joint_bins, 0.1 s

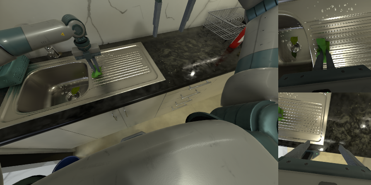R joints 106 53 -72 108 -70 115 -118, 515 -312 246, 0 0 -100, 0 -100 0, 128. L joints 93 24 -93 93 -88 88 -111, 633 86 15, 0 1 -100, 1 -100 -1, 12. Torso joints 631. Camera 120 -24 461, 49 -18 -85, -34 -94 0

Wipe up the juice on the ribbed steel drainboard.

128 128 128 128 128 128 128 255 128 125 128 126 128 128 130 12 128
